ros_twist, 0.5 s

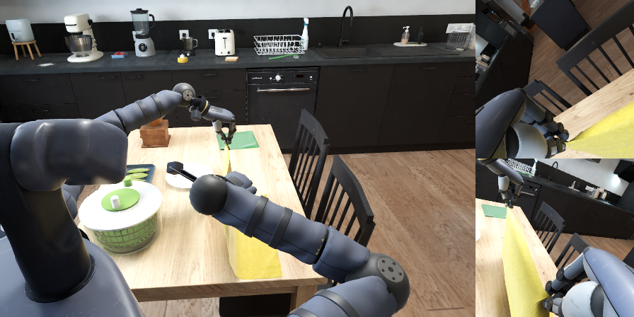R 450 89 1010, 24 35 -91, 95 9 29, 0, tips 14 41 125, 24 49 125, 6 50 126, -10 43 56, -22 42 51. L 713 341 1003, 21 0 -98, -80 57 -17, 0, tips 14 -41 125, 24 -50 126, 5 -47 126, -10 -43 56, -22 -41 51. Camera -8 -354 1488, 65 58 -49, 66 -75 -1

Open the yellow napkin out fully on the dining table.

right_twist: {linear: {x: -0.072, y: 0.072, z: -0.133}, angular: {x: 0.00, y: 0.03, z: 0.03}}
right_gripper: {position: 0.000}
right_thumb: {thumb_x: 0.000, thumb_y: 0.000, thumb_z: 0.000}
right_index: {index_x: 0.000, index_y: 0.000, index_z: 0.000}
right_middle: {middle_x: 0.000, middle_y: 0.000, middle_z: 0.000}
right_ring: {ring_x: 0.000, ring_y: 0.000, ring_z: 0.000}
right_little: {little_x: 0.000, little_y: 0.000, little_z: 0.000}
left_twist: {linear: {x: -0.069, y: 0.069, z: -0.133}, angular: {x: 0.02, y: 0.37, z: 0.01}}
left_gripper: {position: 0.000}
left_thumb: {thumb_x: 0.000, thumb_y: 0.000, thumb_z: 0.000}
left_index: {index_x: 0.000, index_y: 0.000, index_z: 0.000}
left_middle: {middle_x: 0.000, middle_y: 0.000, middle_z: 0.000}
left_ring: {ring_x: 0.000, ring_y: 0.000, ring_z: 0.000}
left_little: {little_x: 0.000, little_y: 0.000, little_z: 0.000}
